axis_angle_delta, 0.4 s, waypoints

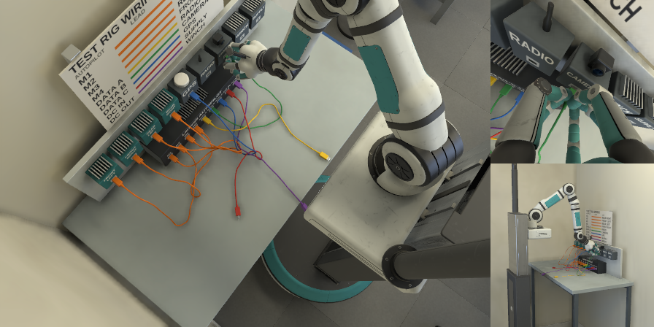R 614 -91 1043, 76 0 -65, -21 -95 -24, 14, tips 0 -13 139, 1 0 131, 6 11 141, -8 17 142, -16 -13 142. Base. Camera 192 420 2126, 16 -24 -96, -79 -61 2

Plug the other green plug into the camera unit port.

position: -0.5 -0.1 0.1; rotation: 0.03 0.99 0.14 0.1; gripper: 2.2; thumb: 0.0 -0.7 0.4; index: 1.4 -0.5 1.0; middle: 0.6 0.7 0.3; ring: -0.4 0.2 0.3; little: -0.5 0.3 0.2
base: 0.0 -0.1 0.0
